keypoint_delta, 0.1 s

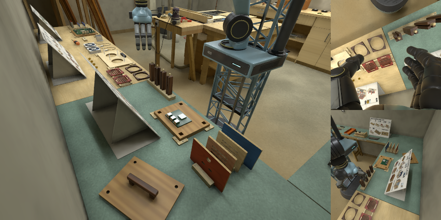R -116 314 1016, 0 100 0, 14 0 -99, 107, tips 0 -70 176, 30 60 178, 0 60 178, -30 60 178. Base. Camera 554, 2 62 79, 100 -2 0

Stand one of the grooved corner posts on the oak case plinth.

R506502497517500482487499516t500509499i500488500m500488500r500488500 B500500500
